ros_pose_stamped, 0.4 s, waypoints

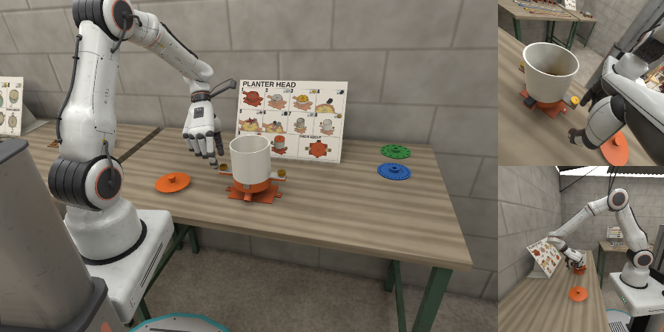R 445 -187 102, 0 -18 -98, -100 0 0, 42, tips 20 21 175, 21 107 176, 9 62 105, -14 57 94, -30 55 84. Base. Camera -460 -455 627, 84 15 -52, 13 -99 -7
pose: {position: {x: 0.4453, y: -0.1868, z: 0.1023}, orientation: {x: 0.705, y: -0.704, z: 0.061, w: 0.063}}
gripper: {position: 0.0424}
thumb: {thumb_x: 0.0205, thumb_y: 0.0206, thumb_z: 0.1753}
index: {index_x: 0.0207, index_y: 0.1071, index_z: 0.1758}
middle: {middle_x: 0.0093, middle_y: 0.0615, middle_z: 0.1049}
ring: {ring_x: -0.0138, ring_y: 0.0572, ring_z: 0.0941}
little: {little_x: -0.0299, little_y: 0.0554, little_z: 0.0843}
base: {forward: 0.0000, left: 0.0000, turn_left: 0.000}

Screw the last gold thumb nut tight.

pose: {position: {x: 0.4073, y: -0.2104, z: 0.1114}, orientation: {x: 0.705, y: -0.704, z: 0.062, w: 0.061}}
gripper: {position: 0.0447}
thumb: {thumb_x: 0.0214, thumb_y: 0.0207, thumb_z: 0.1753}
index: {index_x: 0.0213, index_y: 0.1122, index_z: 0.1759}
middle: {middle_x: 0.0092, middle_y: 0.0615, middle_z: 0.1050}
ring: {ring_x: -0.0138, ring_y: 0.0573, ring_z: 0.0941}
little: {little_x: -0.0298, little_y: 0.0557, little_z: 0.0836}
base: {forward: -0.0001, left: 0.0000, turn_left: 0.000}
